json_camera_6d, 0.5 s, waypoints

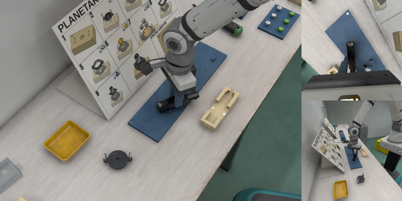R 68 -5 1131, -1 65 76, -41 -70 59, 22. Base. Camera 955, 3 -59 -81
{"arm": {"position": [0.068, -0.005, 1.131], "rotation": [-0.914, 0.304, -0.270, -0.407, -0.699, 0.588], "gripper": 0.022}, "base": [0.000, 0.000, 0.000]}

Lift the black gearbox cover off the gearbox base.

{"arm": {"position": [0.077, -0.006, 1.132], "rotation": [-0.969, 0.174, -0.173, -0.242, -0.788, 0.566], "gripper": 0.000}, "base": [0.000, 0.000, -0.001]}
